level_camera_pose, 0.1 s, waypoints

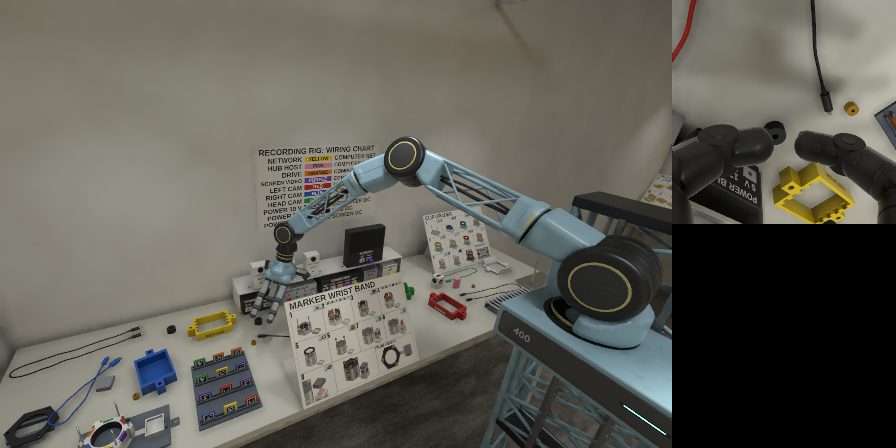R -185 732 973, -17 98 -12, -23 -15 -96, 14, tips 0 -20 158, 30 123 159, 0 18 160, -30 119 162. Base. Camera 1636, 2 39 92, 100 -5 0
R454683493483598488477485404014t500500500i500500500m500500500r500500500 B500500500

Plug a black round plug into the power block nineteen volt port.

R447688481488598484516486402014i500502498r500505496 B501500500
